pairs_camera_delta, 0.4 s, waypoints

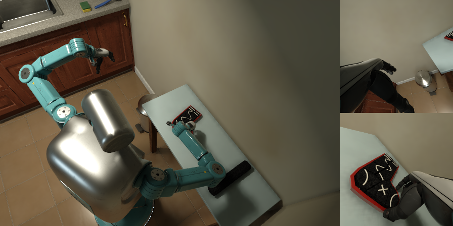R 110 119 1361, -6 51 86, 74 -55 38, 44, tips 15 7 124, 15 87 125, 6 43 71. L -356 -262 1214, -6 51 86, -57 68 -45, 96, tips 15 12 123, 21 -106 124, 4 -106 125. Base. Camera 2055, 6 -51 -86

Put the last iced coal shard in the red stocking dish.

R: position x=+0 y=-1 z=-2 grip=+1 thumb thumb_x=-1 thumb_y=+0 thumb_z=+0 index index_x=+0 index_y=+0 index_z=+0 middle middle_x=+0 middle_y=+0 middle_z=+2 | L: position x=+0 y=+0 z=+0
